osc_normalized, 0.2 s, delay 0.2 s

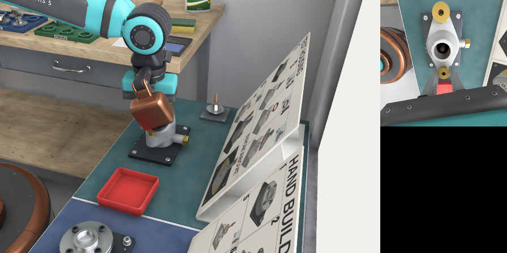R 641 238 97, 0 0 -100, 92 39 0, 27. Camera 1038 -321 569, -39 72 -57, 87 49 3

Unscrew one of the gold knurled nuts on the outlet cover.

[-0.002, -0.002, 0.000, -0.003, 0.007, 0.655, 1.00]
